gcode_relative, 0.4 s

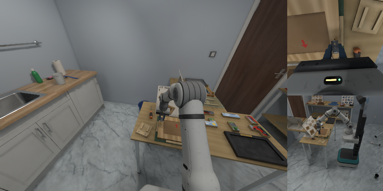R 626 113 885, 0 0 -100, 4 100 0, 21. Base. Camera 11 166 1531, 82 15 -55, 18 -98 0

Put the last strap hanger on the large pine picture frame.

G91 G1 X0.4 Y-0.2 Z-3.2 A0.0 B0.0 C0.1 S15.3
